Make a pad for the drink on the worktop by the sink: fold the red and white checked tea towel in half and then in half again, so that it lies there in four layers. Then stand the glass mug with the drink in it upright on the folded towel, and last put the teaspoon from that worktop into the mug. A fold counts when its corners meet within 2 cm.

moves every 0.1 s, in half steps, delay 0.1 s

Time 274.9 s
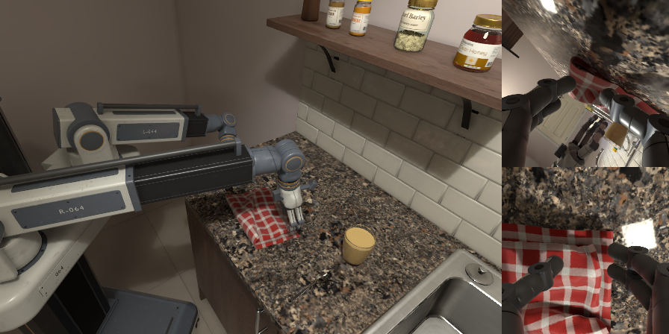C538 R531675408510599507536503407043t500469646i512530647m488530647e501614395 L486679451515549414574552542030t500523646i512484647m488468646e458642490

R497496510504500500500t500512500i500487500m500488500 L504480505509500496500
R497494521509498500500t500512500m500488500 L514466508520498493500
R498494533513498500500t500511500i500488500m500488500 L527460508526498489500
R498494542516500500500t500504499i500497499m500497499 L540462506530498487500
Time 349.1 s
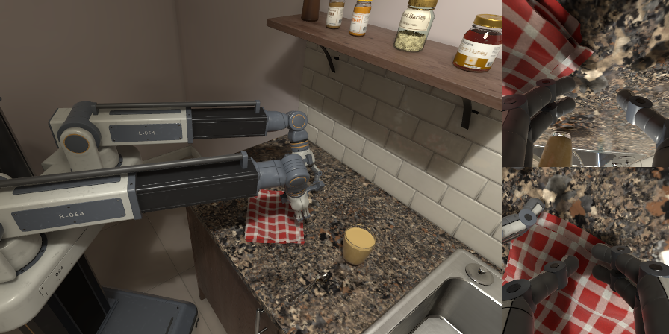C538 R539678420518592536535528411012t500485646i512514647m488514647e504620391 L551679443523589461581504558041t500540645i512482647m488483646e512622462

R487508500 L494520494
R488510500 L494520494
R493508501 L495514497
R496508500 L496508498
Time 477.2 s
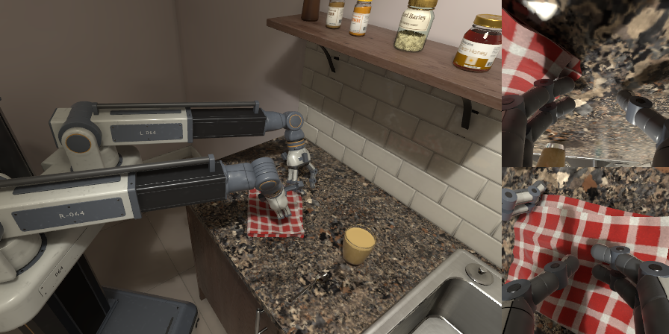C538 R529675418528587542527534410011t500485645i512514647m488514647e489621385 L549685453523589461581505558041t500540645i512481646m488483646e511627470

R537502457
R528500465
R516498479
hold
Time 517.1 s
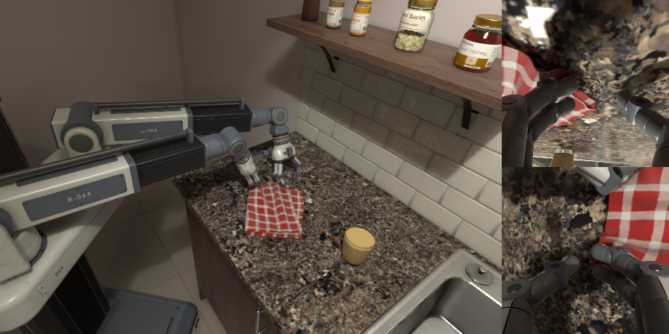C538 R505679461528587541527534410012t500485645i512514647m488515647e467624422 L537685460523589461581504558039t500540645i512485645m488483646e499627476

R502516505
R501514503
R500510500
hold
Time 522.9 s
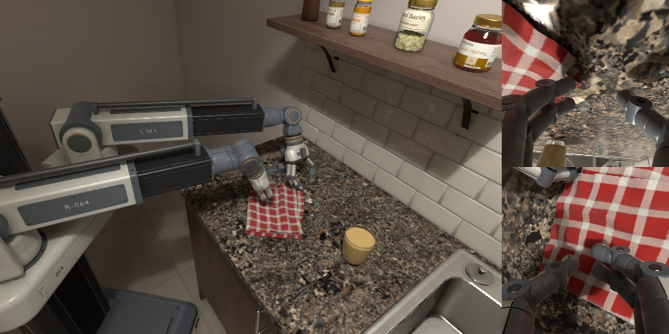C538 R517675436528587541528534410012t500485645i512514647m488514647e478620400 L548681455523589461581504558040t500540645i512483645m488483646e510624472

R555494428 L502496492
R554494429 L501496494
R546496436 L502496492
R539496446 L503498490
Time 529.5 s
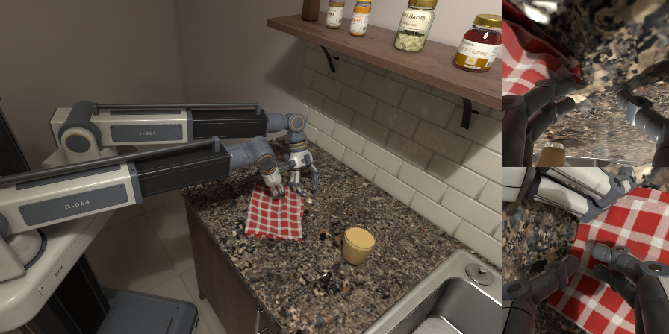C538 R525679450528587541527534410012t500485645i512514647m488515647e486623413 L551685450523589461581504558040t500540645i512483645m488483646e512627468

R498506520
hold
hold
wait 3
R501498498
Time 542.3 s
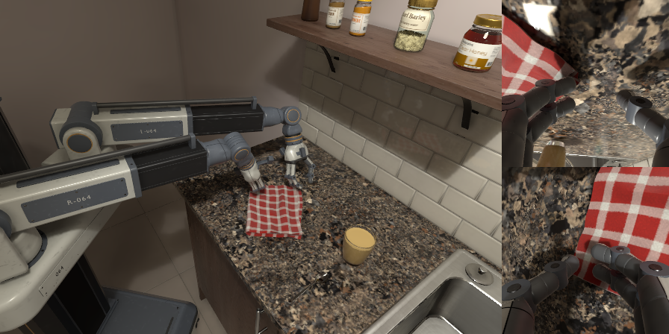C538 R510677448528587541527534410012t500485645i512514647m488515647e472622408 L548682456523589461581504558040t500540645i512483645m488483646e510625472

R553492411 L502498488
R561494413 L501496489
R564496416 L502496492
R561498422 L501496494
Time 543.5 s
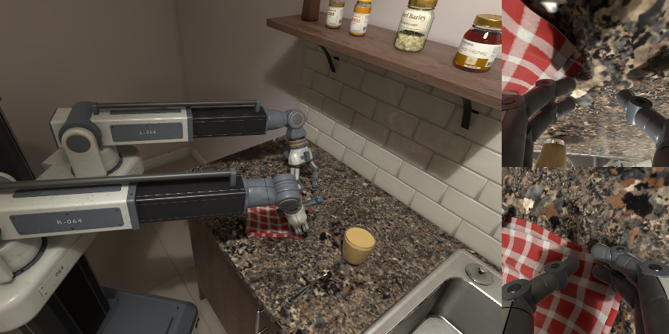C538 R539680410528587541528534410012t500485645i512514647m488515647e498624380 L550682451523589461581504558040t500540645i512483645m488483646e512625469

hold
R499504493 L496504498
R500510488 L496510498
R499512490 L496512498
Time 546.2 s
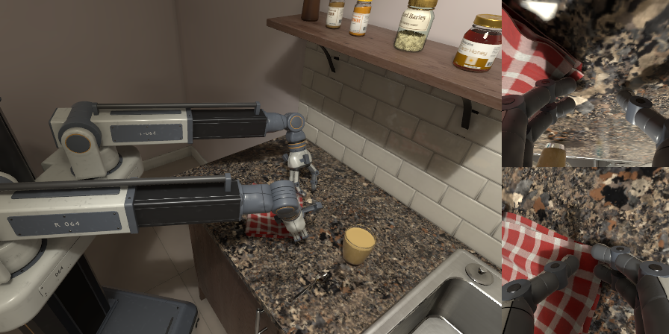C538 R536677405528587541527534410012t500485645i512514647m488515647e495622375 L550685451523589461581504558040t500540645i512483645m488483646e512627468

R469470519
R473474517
R483484511
hold
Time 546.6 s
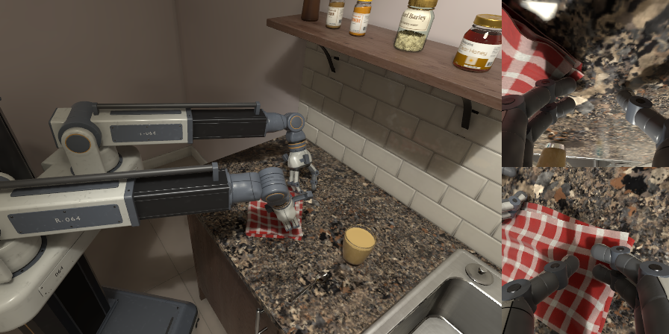C538 R531672408528587541527534410011t500485645i512514647m488514646e489618378 L550685451523589461581504558040t500540645i512483645m488483646e512627468

hold
hold
L500494500
L499484497
L500478491
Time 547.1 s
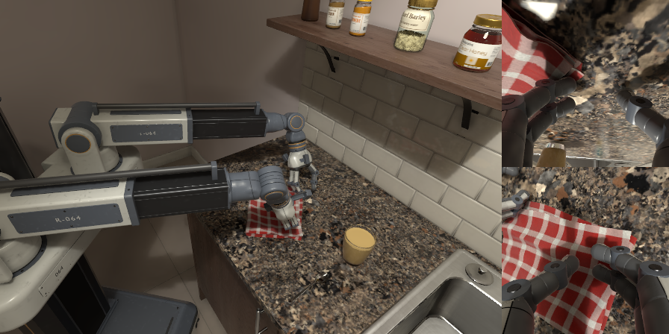C538 R531672408528587541527534410011t500485645i512514647m488514646e489618378 L550684451523589461581504558040t500540645i512483645m488483646e512626468

L500478484
L500480479
L499484477
L499490486
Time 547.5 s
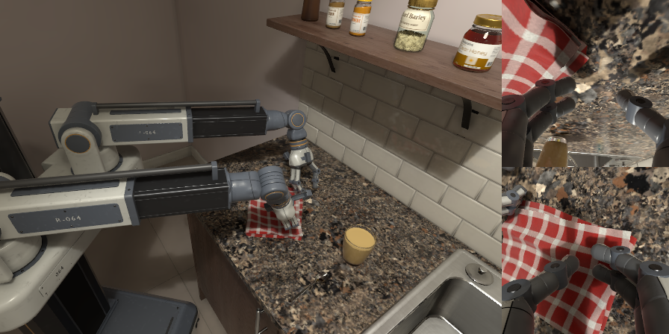C538 R531672408528587541527534410011t500485645i512514647m488514646e489618378 L551680447523589461581504558040t500540645i512483645m488483646e512623465

L498494495
hold
hold
R490490485498502504500 L499488493500496500500t500494500i500484501m500484500
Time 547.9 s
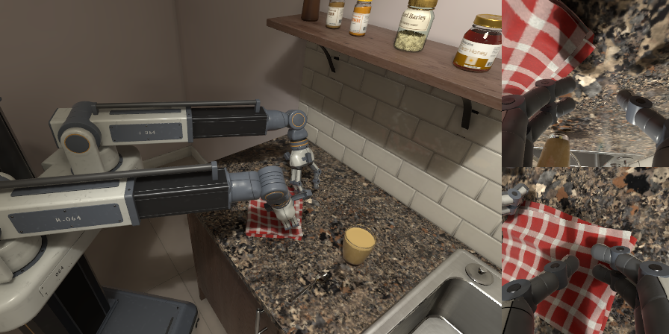C538 R531672408528587541527534410011t500485645i512514647m488514646e489618378 L551680446523589461581504558040t500540645i512483645m488483646e512623464

R478480470497506505500 L500480487500494500500t500503500i500476501m500476500
R464468453493508508500 L503468479502490501500t500512500i500469501m500470500
R455462441492510511500 L503460474502488501500t500522500i500470500m500470500
R452456433492512511500 L505454471502486501500t500521500i500474500m500474500
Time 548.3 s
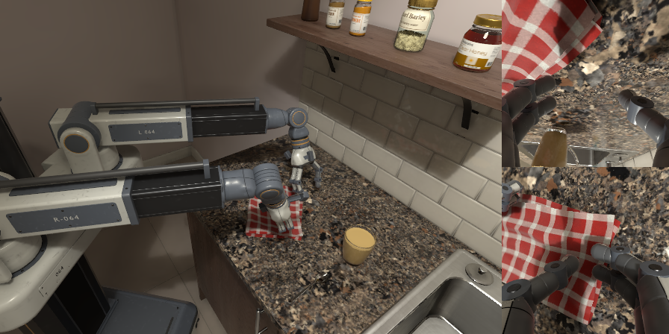C538 R524667399525590536520532407011t500485645i512514647m488514646e484612372 L552674442525590464577504564079t500549646i512453647m488454647e511618460

R449456427491512513500 L507450467502484501500t500515500
R447454426491514513500 L509440459503480499500m500492499
R447454426489514512500 L511432451503474499500
R443460428489514512500 L512430440503472499500
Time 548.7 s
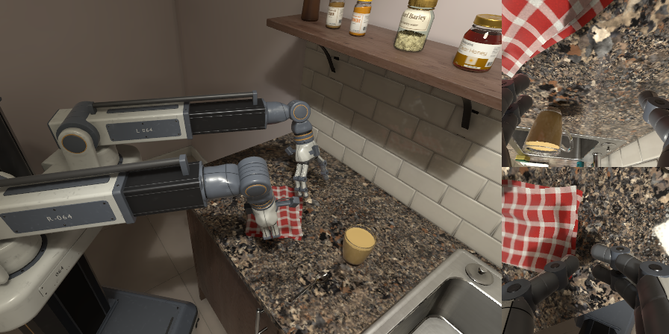C538 R513658383520594527508526404011t500485645i512514647m488514646e476602363 L554662434530590470566503575109t500564646i512437647m488437647e511607450

R441468429489514512500 L514436432503472499500
R435480431488514514500 L517456423501472498500
R430490432488514514500 L519476419501472498500
R428494431487514511500 L520488417499474497500
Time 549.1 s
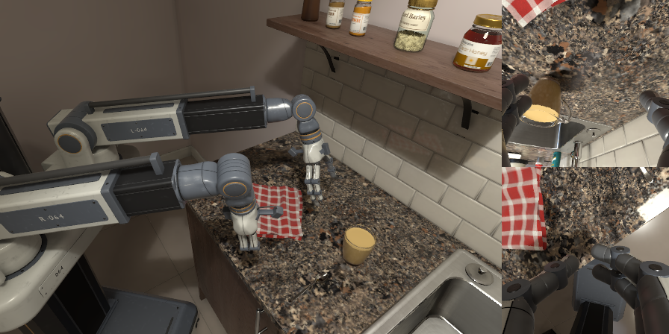C538 R500653368514597518496518402011t500485645i512514647m488514646e467598356 L558653418536591479549501587110t500564646i512437647m488437646e511599432

R425498432487514511500 L521492416499476497500
R430498428487514511500 L521492416500476496500
R442498423487514511500 L520492413500474496500
R460498419488514509500 L519492415498474495500
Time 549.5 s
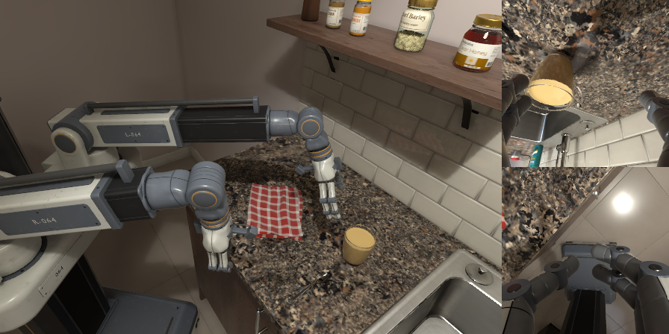C538 R485653352508599508484509402011t500485645i512514647m488514646e456597348 L564651400542590486532500595110t500564646i512437647m488437646e513599413

R478498420488512509500 L520494422498476495500
R489498432489510508500 L515494440499482497500
R495498451493508505500 L510494457499488497500
R496498475 L503496479
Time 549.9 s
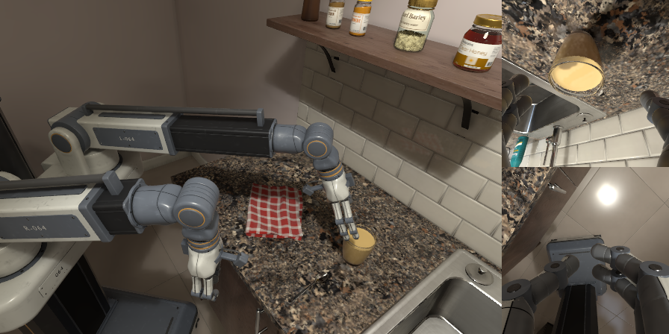C538 R482653337503600501476501403011t500485645i512514647m488514646e456597340 L568651387546589492518500598110t500564646i512437647m488437646e515599399

hold
L497496501
hold
hold
hold
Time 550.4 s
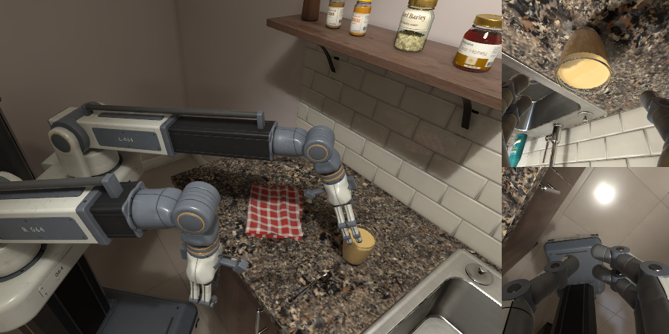C538 R482653336502600500476501403011t500485645i512514647m488514646e456597339 L568651386546588492518500598110t500564646i512437647m488437646e515599398

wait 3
L507514499500494500500t500498500m500501500
L515534497500488500500t500494501i500503501m500504501
L520548493500486500500t500496500i500502500m500504500
L521552491500486500500
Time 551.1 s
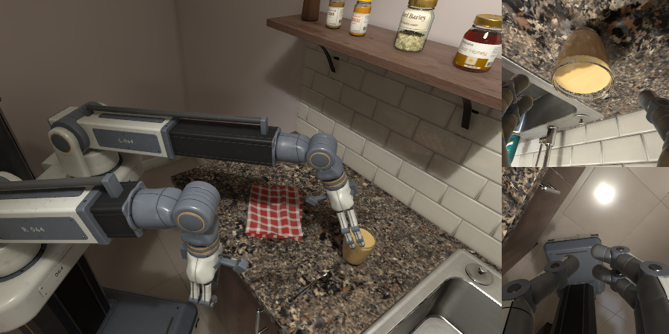C538 R482653336503600500476501403011t500485645i512514647m488514646e456597339 L571657385546588495511500599104t500560646i512438647m488440647e518604395

L517550493t500494501i500505501m500506501
L513546498t500502500i500499500m500501500
L510540499t500497500i500503500m500504500
L507536499t500502499i500500499m500498499
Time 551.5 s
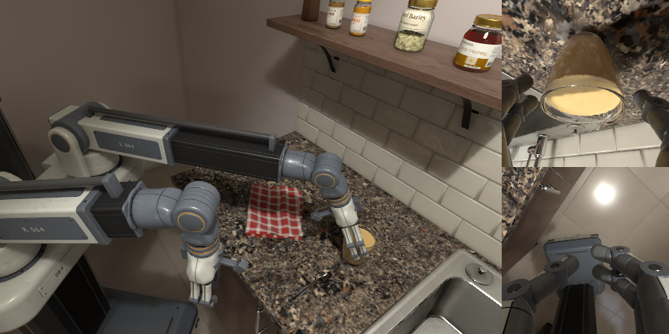C538 R482653336503600500476501403011t500485645i512514647m488514646e456597339 L574668384547588497507500600100t500559646i512440648m488444647e522614394

L503520499t500497500i500501500m500501500
Lt500502499i500499499m500497500
L497496501
hold
Lt500496500i500503500m500504500
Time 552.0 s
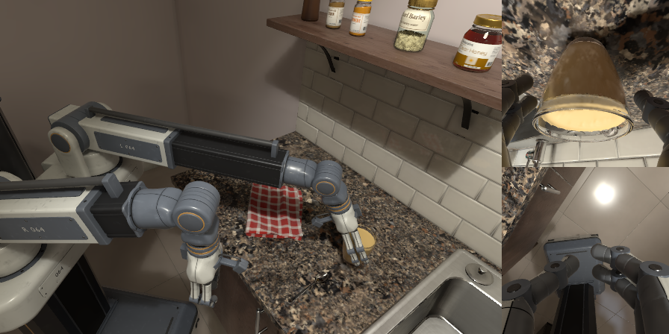C538 R482653336502600500476501403011t500485645i512514647m488514646e456597339 L575671384547588497507500600101t500560645i512441647m488442647e522616393

Lt500494500i500505500
Li500505500
Li500505500m500504500
Li500505500m500505500
Lt500499500i500505500
Lt500498500i500505500m500505500
Lt500497500i500505500m500505500
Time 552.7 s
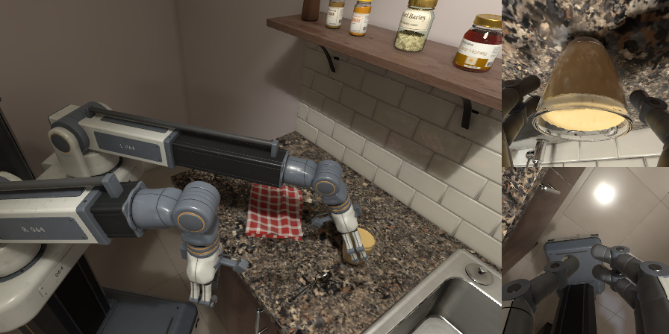C538 R482653336502600500476501403011t500485645i512514647m488514646e456597339 L575671384547588497507500600085t500553645i512451646m488451647e522616393

Lt500496500i500505500m500505500
Lt500496500i500505500m500505500
Lt500496500i500505500m500505500
Lt500497500i500505500m500499500
Lt500497500i500505500m500499500
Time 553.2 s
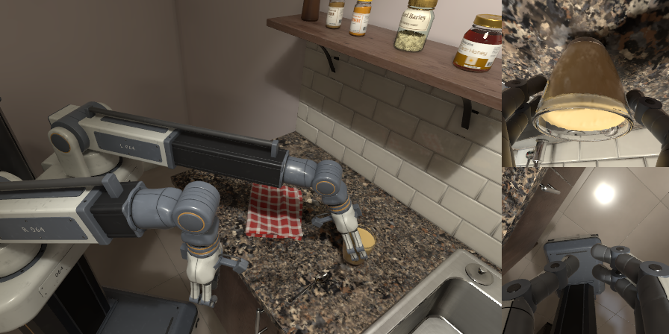C538 R482653336502600500476501403011t500485645i512514647m488514646e456597339 L575671384547588497507500600076t500548645i512456646m488455647e522616393

Lt500497500i500501500
Lt500496500
Lt500496500
Lt500494500i500505500m500504500
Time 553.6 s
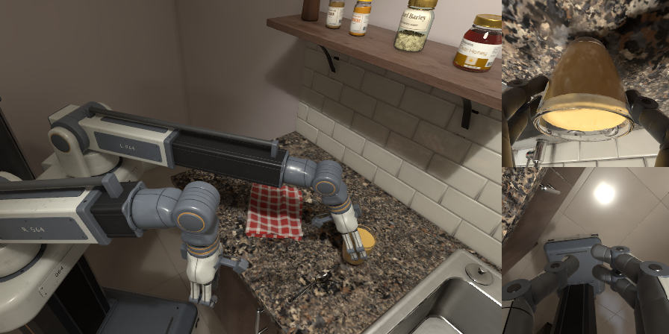C538 R482653336502600500476501403011t500485645i512514647m488514646e456597339 L575671384547588497507500600073t500545645i512456646m488454647e522616393

Lt500481498i500517499m500516499
Lt500467493i500528496m500527497
Lt500463490i500531494m500529495
Lt500462489i500532493m500530494
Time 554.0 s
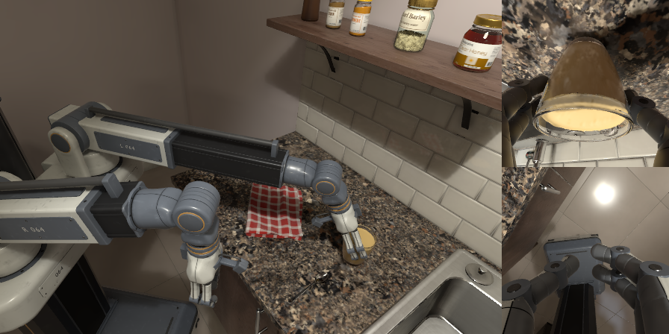C538 R482653336502600500476501403011t500485645i512514647m488514646e456597339 L575671384547588497507500600069t500543645i512458647m488456647e522616393

Lt500462489
hold
hold
hold
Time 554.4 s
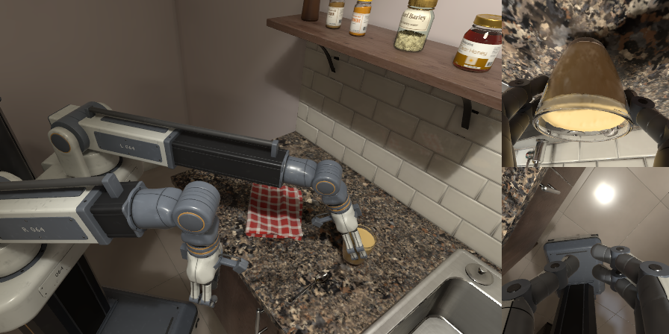C538 R482653336502600500476501403011t500485645i512514647m488514646e456597339 L575671384547588497507500600068t500543645i512458647m488456647e522616394

hold
L498496499
hold
hold
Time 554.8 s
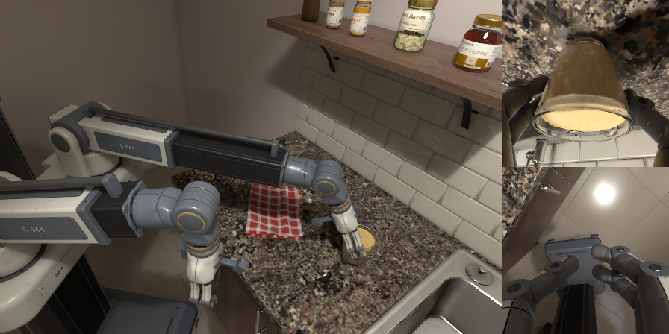C538 R482653336502600500476501403011t500485645i512514647m488514646e456597339 L575671384547588497507500600068t500543645i512458647m488456647e522616393

L498482499
L497466501
R496496503 L494452503
R496496503 L484446512
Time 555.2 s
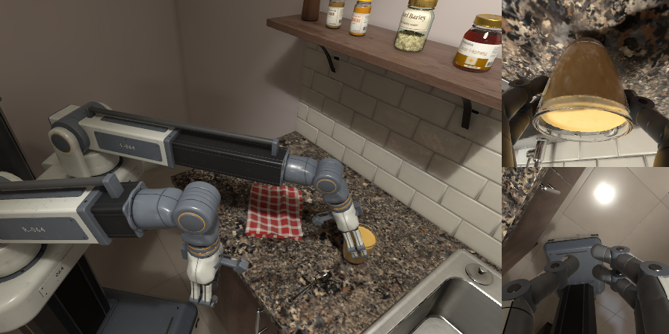C538 R482653336502600500476501403011t500485645i512514647m488514646e456597339 L575668384546589497507500600068t500543645i512458647m488456647e522612394

L469456524
L452472538
L439484549
L431490556
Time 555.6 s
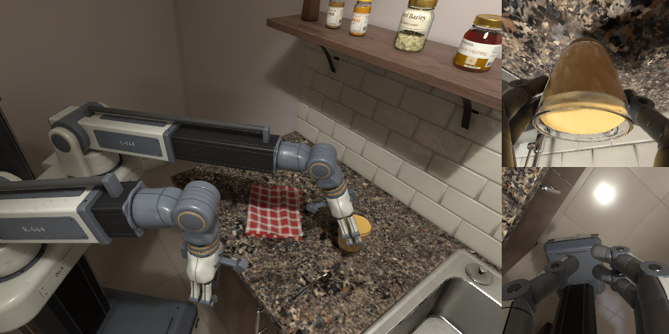C538 R482653336502600500476501403011t500485645i512514647m488514646e456597339 L568661390547588497507500600068t500543645i512458647m488456647e513607400

L430494557500498500500
L430496557
L429496559
L427494558
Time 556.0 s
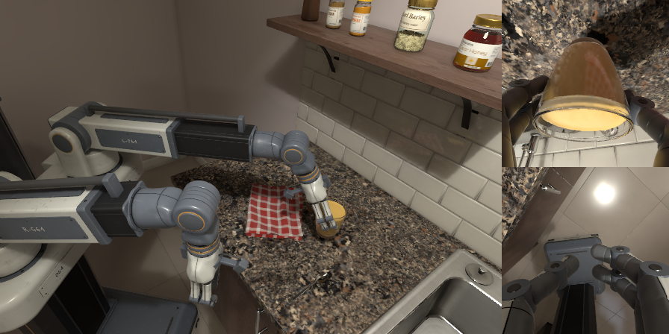C538 R482653336502600500476501403011t500485645i512514647m488514646e456597339 L553661402547588497507500600068t500543645i512458647m488456647e498607411

L429494559
L430494557
L431494556
L432496554
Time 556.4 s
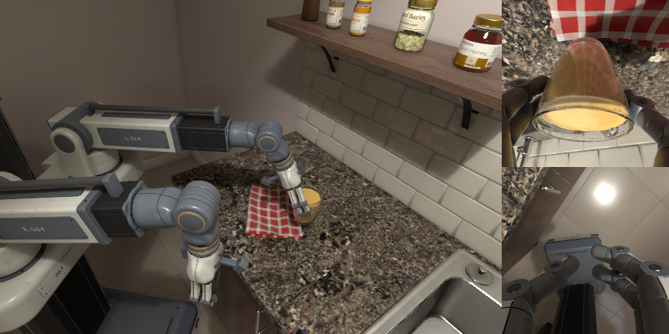C538 R482653336502600500476501403011t500485645i512514647m488514646e456597339 L538661415547588497507500600068t500543645i512458647m488456647e483608422

L435496553
L438496551
L448500542
L457508533
